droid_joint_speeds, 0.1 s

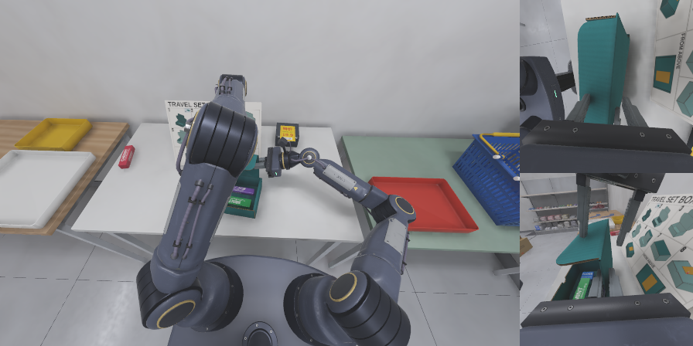R joints 37 93 83 97 124 -40 -50, 485 90 163, 0 96 -28, 100 0 1, 9. L joints -47 53 -63 74 22 91 75, 484 143 220, -28 3 -96, 95 -10 -28, 59. Torso joints 504. Base. Camera 47 7 709, 59 6 -80, 10 -99 0

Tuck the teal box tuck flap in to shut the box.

[0.00, 0.00, 0.00, 0.00, 0.00, 0.00, 0.00, 0.96, 0.03, 0.04, 0.03, 0.01, 0.02, -0.05, -0.01, 0.47, 0.000, 0.000, 0.000, 0.00]
